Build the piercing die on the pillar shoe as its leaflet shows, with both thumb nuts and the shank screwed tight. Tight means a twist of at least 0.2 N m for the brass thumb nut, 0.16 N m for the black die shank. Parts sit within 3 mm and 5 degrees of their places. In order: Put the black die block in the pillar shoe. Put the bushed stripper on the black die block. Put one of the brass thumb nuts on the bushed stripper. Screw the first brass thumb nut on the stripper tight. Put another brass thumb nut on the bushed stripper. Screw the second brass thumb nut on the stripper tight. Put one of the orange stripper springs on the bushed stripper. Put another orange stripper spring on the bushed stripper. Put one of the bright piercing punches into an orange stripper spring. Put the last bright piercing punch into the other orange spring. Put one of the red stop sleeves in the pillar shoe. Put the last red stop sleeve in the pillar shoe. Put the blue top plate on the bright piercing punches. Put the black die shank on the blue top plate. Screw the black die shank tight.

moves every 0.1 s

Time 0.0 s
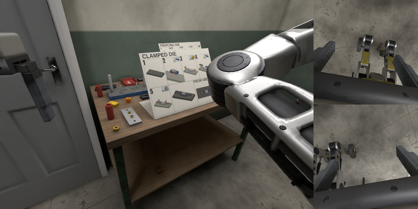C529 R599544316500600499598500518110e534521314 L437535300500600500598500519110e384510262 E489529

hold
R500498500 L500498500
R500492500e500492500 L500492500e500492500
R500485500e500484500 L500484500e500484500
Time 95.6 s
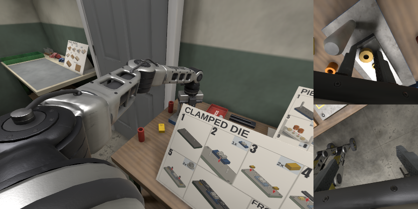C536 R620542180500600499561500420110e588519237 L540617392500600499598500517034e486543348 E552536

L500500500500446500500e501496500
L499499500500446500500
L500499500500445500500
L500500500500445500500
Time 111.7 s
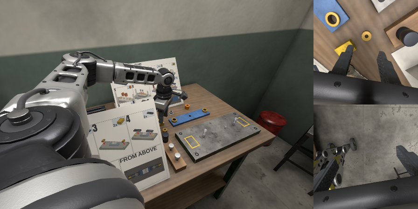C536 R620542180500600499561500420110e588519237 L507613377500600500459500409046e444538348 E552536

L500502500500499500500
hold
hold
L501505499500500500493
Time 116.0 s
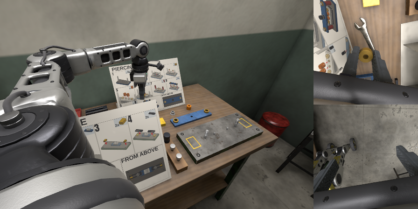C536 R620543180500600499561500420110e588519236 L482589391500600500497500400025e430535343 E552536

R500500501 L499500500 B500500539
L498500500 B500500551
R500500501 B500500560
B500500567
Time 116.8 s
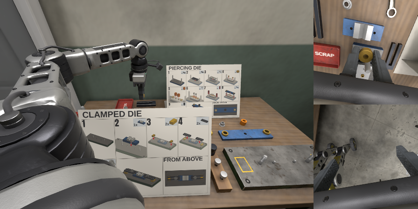C536 R620543181500600499561500420110e588519234 L481589391500600500497500400025e432535343 E552536

B500500568
B500500560
B500500551
R500500499 L501500500 B500500540
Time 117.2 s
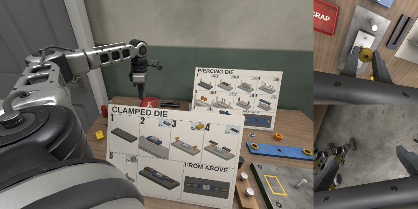C536 R620543181500600499561500420110e588519235 L482589391500600500497500400025e430535343 E552536

B500500528
R500500499 L502499499 B500500514
R500500498 L502499499
hold
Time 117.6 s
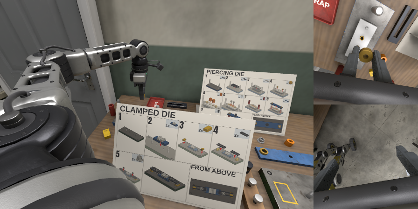C536 R620543180500600499560500420110e588519237 L482589390500600500497500400025e429535342 E552536

hold
hold
L500501500
L501505500
L503509500
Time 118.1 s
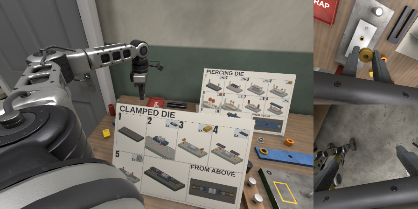C536 R620543180500600499561500420110e588519237 L482589390500600500497500400025e429535342 E552536

L504512501
L503512502
L502508501
hold
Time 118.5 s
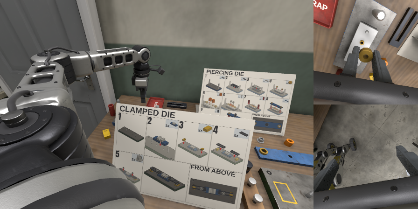C536 R620543180500600499561500420110e588519237 L484594391500600500497500400025e430535343 E552536

hold
hold
L502505500
L504512500500500501500
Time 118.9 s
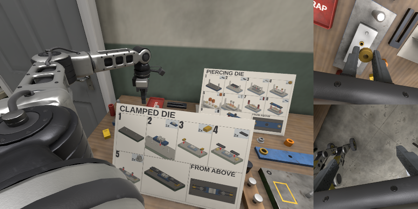C536 R620543180500600499561500420110e588519237 L484596391500600500497500400025e431535343 E552536

L507523499
L508531499
L506533499
L502531500
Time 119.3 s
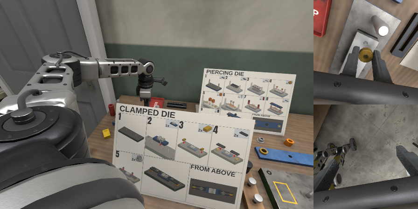C536 R620543180500600499561500420110e588519237 L487608390499600500497500400025e434537344 E552536

L500524500
L500517500
L500508500
hold
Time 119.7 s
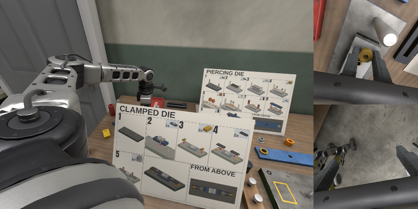C536 R620543180500600499561500420110e588519237 L487615390499600500497500400025e435539345 E552536

L500500500
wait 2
L500500501
L501500501
L501502501
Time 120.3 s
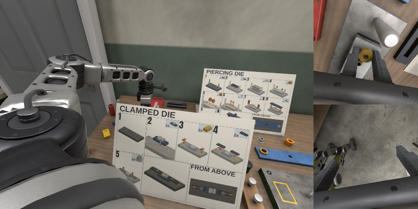C536 R620543180500600499561500420110e588519237 L487615391499600500497500400025e436539345 E552536

L500503500
L500504500
L500505500
hold
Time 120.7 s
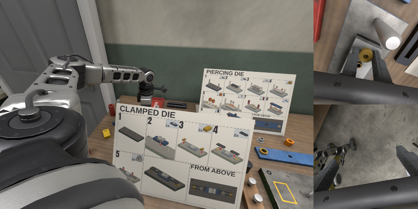C536 R620543180500600499561500420110e588519237 L487616391499600500497500400025e436539346 E552536

hold
hold
L500503500501520500500
L500503500500539500500
L500503500500547500500
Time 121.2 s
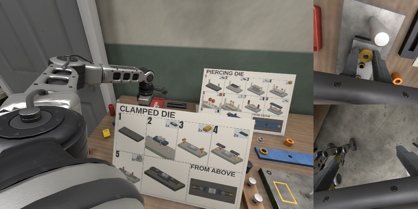C536 R620543180500600499561500420110e588519237 L487616391499600500470500405025e436539345 E552536

L500503500500548500500
L500503500500548500500
L500503500500548500500e500496501
L500502500500548500500
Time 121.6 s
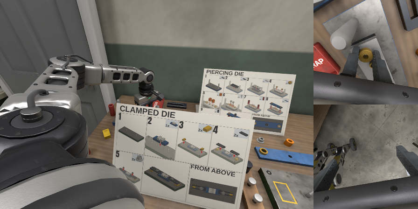C536 R620543180500600499561500420110e588519237 L487616391500600500416500446025e436539345 E552536

L500502500500548500500
L500502500500549500500
L500502500500549500500
L500502500500548500500
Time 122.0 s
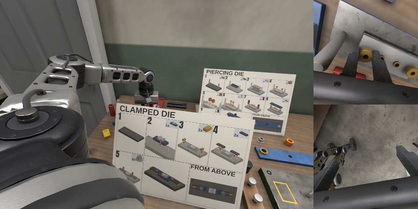C536 R620542180500600499561500420110e588519237 L487616391500600501401500514025e436539345 E552536

L500502500500545500500
L500502500500529500500
hold
hold
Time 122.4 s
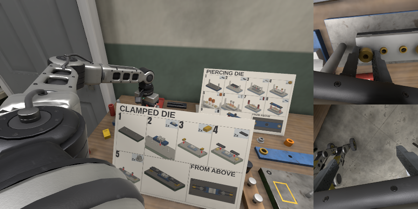C536 R620542180500600499561500420110e588519237 L487616391500600501416500554025e436539345 E552536

hold
L500500500
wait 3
L500501500500500500514
L501501501500500500509
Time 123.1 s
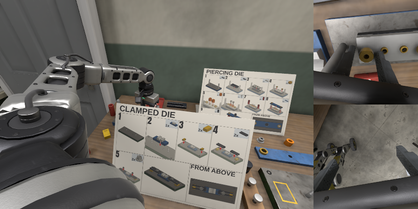C536 R620542180500600499561500420110e588519237 L487616391500600501416500554039e436539345 E552536

L500502501
L501502501
L501502500500492500500
L501502501500472500500
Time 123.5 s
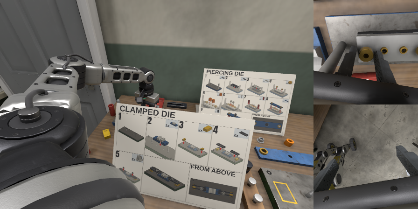C536 R620543180500600499561500420110e588519237 L488616392500600501411500545034e436539345 E552536

L500502500500454500500
L499502498499447500500
L500500500500446499500
L500500500500446500500
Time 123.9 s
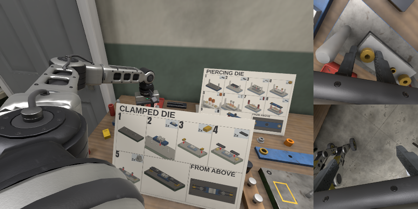C536 R620542180500600499561500420110e588519237 L487617391500600500405500470034e436540345 E552536

L499500500500445500500
L501500500500445500500
L501500500500446500500e501497501
L500500500500446500500
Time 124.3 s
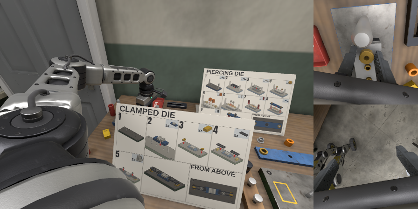C536 R620543180500600499560500420110e588519237 L487617391500600500456500410034e436540345 E552536

L500499500500446500500
L500500500500446500500
L501500500500446500500
L500500500500446500500
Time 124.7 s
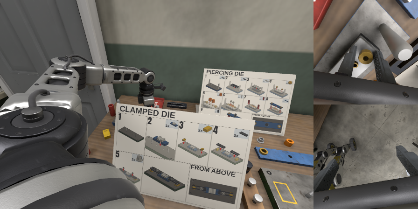C536 R620543180500600499561500420110e588519237 L488617391500600500533500406034e436540345 E552536

L499500500500446500500
L499500500500446500500
L500500499500446500500
L500500499500446500500e500497501
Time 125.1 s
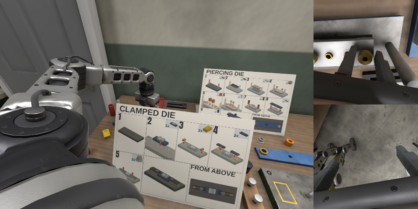C536 R620543180500600499561500420110e588519236 L488617391500600500591500458034e436540345 E552536

L499500497499445500500
L499498499500445499500
L499500500500446500500
L499501500500446500500
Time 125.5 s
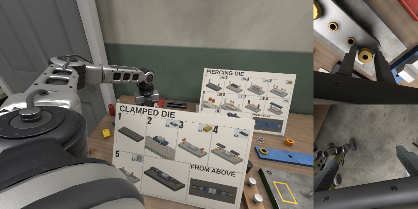C536 R620542180500600499561500420110e588519237 L488617391500600500593500537034e436539345 E552536

L500500500500446500500
L501500500500446500500
L501500500500446500500
L500500500500446500500
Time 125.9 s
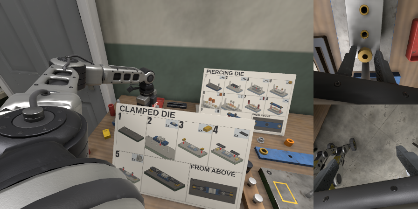C536 R620542180500600499561500420110e588519237 L488616391500600500539500592034e436540345 E552536

L499499500500445500500e499497500
L499500501500445500500
L500500501500454500500
L500501500500475500500
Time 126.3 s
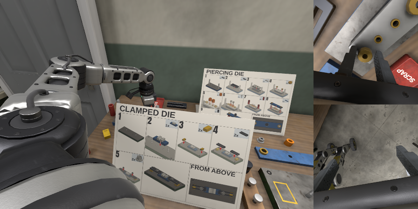C536 R620542180500600499561500420110e588519237 L488617391500600500469500595034e436539345 E552536

hold
hold
L500500500500500500466
hold
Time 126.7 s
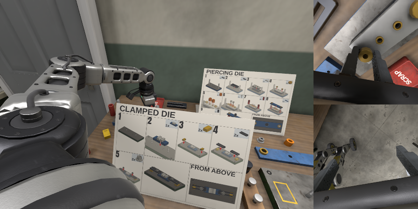C536 R620542180500600499561500420110e588519237 L488617391500600500467500594025e436539345 E552536

hold
hold
L500500501501502500500
L500500501501518500500
L499500501500539500500
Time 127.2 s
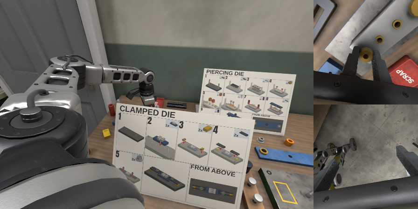C536 R620542180500600499561500420110e588519237 L488617391500600500477500597025e436539345 E552536

L499500501500551500500
L499500501501555500500
L499500501501555500500
L499500502500555500500e501498501
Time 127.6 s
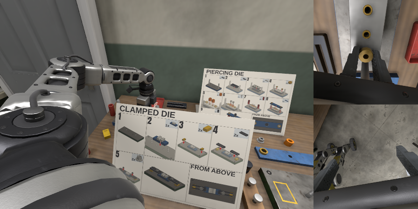C536 R620542180500600499561500420110e588519237 L488617391500600500552500586025e436540345 E552536

L499500502500554500500
L500500502501554500500
L500500502501555500500
L500499502501555500500
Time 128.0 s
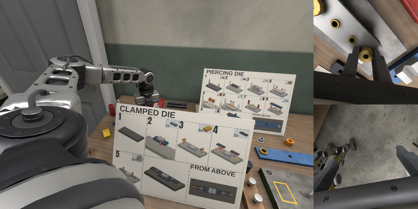C536 R620543180500600499561500420110e588519237 L488617390500600499597500523025e436540345 E552536

L500500503501555500500
L500500503500555500500
L501500502501554500500e500496501
L501500502501554500500
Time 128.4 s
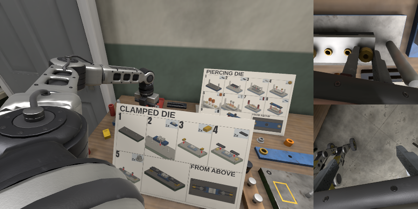C536 R620543180500600499561500420110e588519237 L487617390500600500584500446025e436539345 E552536

L501500502500555500500
L501500501500555500500
L502500501500555500500
L502500501500555499500
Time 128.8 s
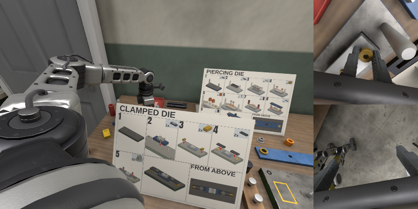C536 R620542180500600499561500420110e588519237 L487617391499600500519500402025e436539345 E552536

L502500501500555499500
L502500501500555500500
L502500501500555500500
L502500501500555500500
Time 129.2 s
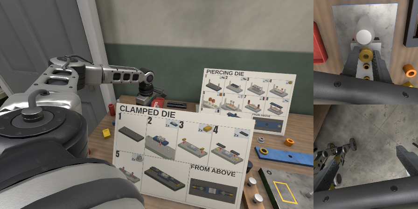C536 R620542180500600499561500420110e588519237 L487617391499600500443500418025e436540345 E552536

L502500500500555500500
L502500500500555500500e501497501
L501501500500555500500
L501501500500554500500
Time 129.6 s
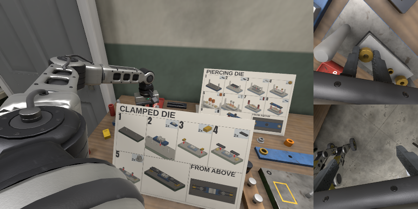C536 R620543180500600499560500420110e588519237 L487617391500600501401500485025e436539345 E552536

L501501500500554500500
L501500500500553500500
L500500500500536500500
L500500500500515500500
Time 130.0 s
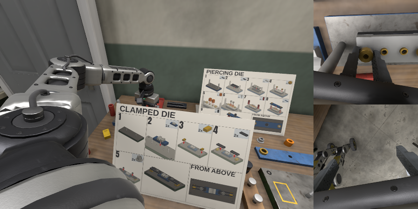C536 R620543180500600499561500420110e588519237 L488617391500600501414500552025e436540345 E552536

hold
hold
L500500500500500500515
L500501500500496500509
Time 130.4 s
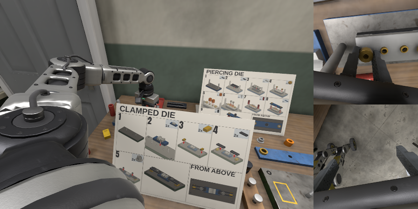C536 R620543180500600499561500420110e588519237 L488617391500600501416500554032e436540345 E552536

L500500500500478500500
L497500501500457501500
L496501498499447501500
L497501498499445500500
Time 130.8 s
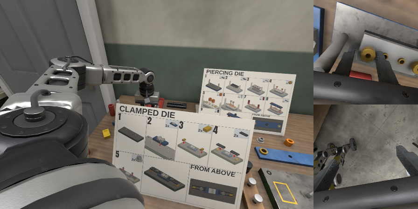C536 R620543180500600499561500420110e588519237 L488617392501600501400501507039e436540345 E552536

L497501498499444501505e499497500
L499500500500445500500
L501500501500446500500
L499501500500446500500
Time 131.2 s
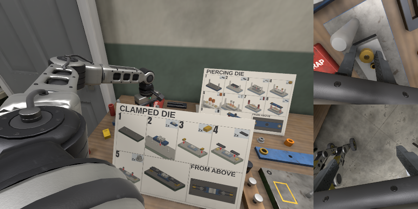C536 R620542180500600499561500420110e588519237 L487617391500600501427500432034e436539345 E552536

L500500500500446500500
L500500500500446500500
L501500499500446500500
L500500500500445500500
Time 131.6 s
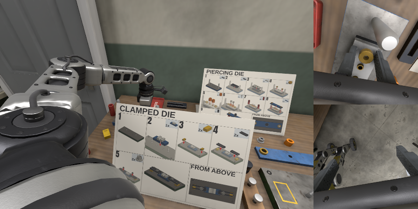C536 R620542180500600499561500420110e588519237 L487617391500600501498501400034e436540345 E552536

L500500500500445500500e501497501
L499501500500446500500
L500500500500446499500
L500500500500446499500
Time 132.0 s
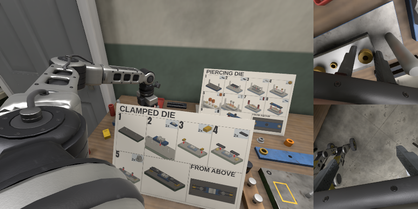C536 R620543180500600499560500420110e588519237 L487617391500600500571500429034e436540345 E552536

L500499501500446500500
L499500498499446500500
L498500497499445500500
L500499500500445500500
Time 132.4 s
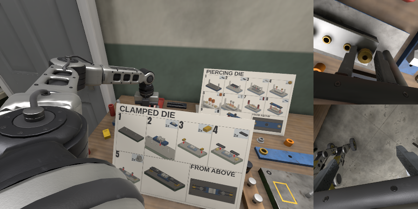C536 R620543180500600499561500420110e588519237 L488617391501600500600499502034e436540345 E552536

L499500500500446500500
L499500499500446500500e500497501
L500500499500445500500
L501500500500445500500
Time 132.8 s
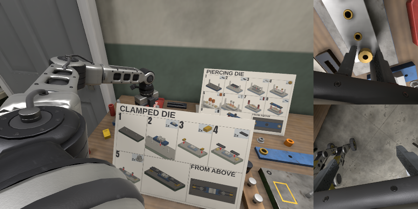C536 R620543180500600499561500420110e588519237 L488617391500600500568500573034e436539345 E552536

L500501500500446500500
L500500501500446500500
L500499500500446499500
L500499500500450500500
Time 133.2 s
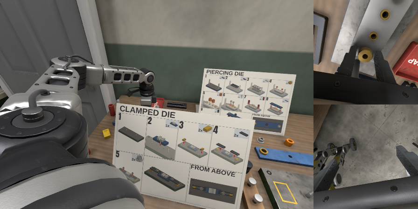C536 R620543180500600499561500420110e588519237 L488617391500600500495500600034e436540345 E552536

L499500500500468500500
L500500500500488500500
hold
hold
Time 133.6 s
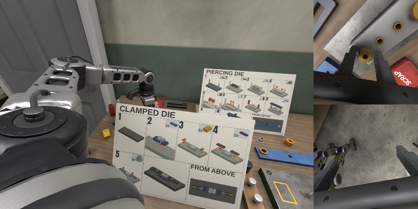C536 R620543180500600499561500420110e588519237 L488617391500600500466500594034e436540345 E552536

L500500500500500500466
hold
hold
hold
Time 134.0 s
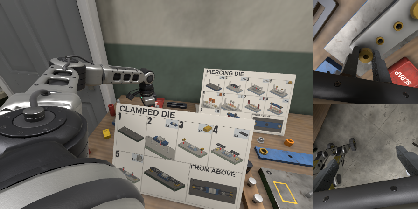C536 R620543180500600499561500420110e588519237 L488617391500600500466500594024e436540345 E552536

L500500501500504500500
L500500501500523500500
L500500501501543500500e500497501
L500500501500552500500
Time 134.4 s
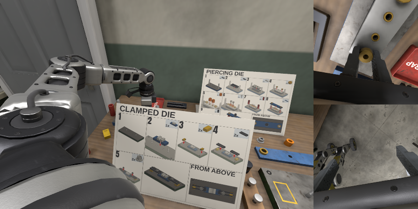C536 R620543180500600499561500420110e588519237 L488617391500600500508500600024e436539345 E552536

L500500501500554500500
L500500501501555500500
L500500501500555500500
L500500501500555500500
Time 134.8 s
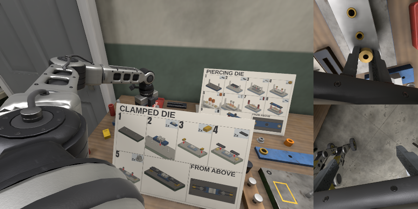C536 R620542180500600499561500420110e588519237 L488617391500600500577500564024e436540345 E552536

L500500501500554500500
L500500501500554500500
L500500501500555500500
L501500501500555500500e501497501
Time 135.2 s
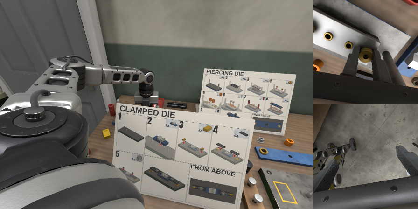C536 R620542180500600499561500420110e588519237 L487617390500600500599500489024e436540345 E552536

L501500501500554500500
L501500501500554500500
L501500501500555500500
L501500501500555500500
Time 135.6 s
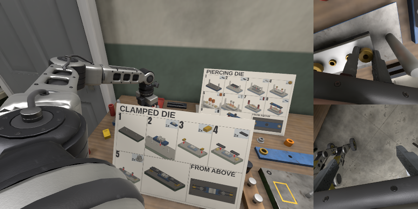C536 R620543180500600499560500420110e588519237 L487617391500600500561500421024e436540345 E552536

L501500501500554500500
L501500501500554500500
L501500501500555500500
L501499501500555500500
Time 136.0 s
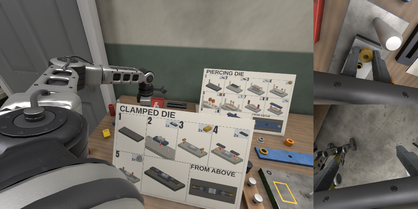C536 R620543180500600499561500420110e588519237 L487617391500600500485500401024e436540345 E552536

L501499501500554500500e501498501
L501499500500554500500
L501499500500554500500
L501499500500554500500
